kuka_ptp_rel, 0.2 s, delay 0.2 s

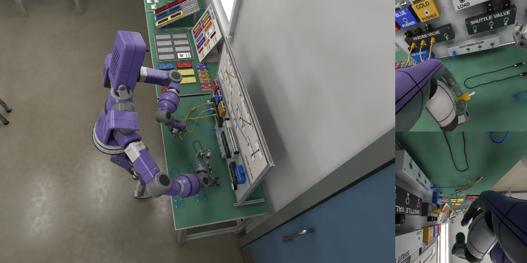R joints 80 68 -108 82 10 62 -95, 455 -226 232, 52 76 39, -32 60 -73, 6, tips 18 32 106, 18 62 107, 6 44 74, -10 41 66. L joints 81 8 -94 123 41 -108 135, 307 -89 180, -6 -24 -97, -92 -36 14, 1, tips 19 -34 107, 19 -56 108, 7 -46 62, -10 -43 55. Torso joints 525. Base. Camera 153 -886 1576, 17 50 -85, 98 -19 8

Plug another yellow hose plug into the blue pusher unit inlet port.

R: PTP_REL {A1 -0.31, A2 -0.23, A3 -0.07, A4 -0.38, A5 0.13, A6 0.17, A7 -0.12}
R: GRIP(6.6)
L: PTP_REL {A1 3.33, A2 3.34, A3 -0.06, A4 0.66, A5 4.54, A6 0.79, A7 4.53}
L: GRIP(0.4)
SET_torso({t1 1.0})
